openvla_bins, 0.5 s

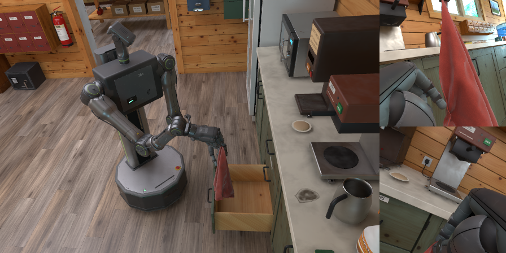R 158 88 1435, 55 60 58, 82 -25 -51, 0, tips 17 50 149, 19 66 151, 8 53 74, -12 51 66, -26 50 60. L 175 216 1664, 21 97 -12, -58 22 79, 21, tips 18 -28 148, 18 -83 149, 8 -52 88, -12 -48 79, -25 -46 71. Camera 1947, -10 -77 -63

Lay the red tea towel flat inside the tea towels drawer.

128 128 128 128 128 128 0 128 128 128 128 128 128 128 128 128 128 128 128 128 128 128 129 125 137 118 103 141 47 128 128 128 128 128 128 128 128 128 128 128 128 128 128 128
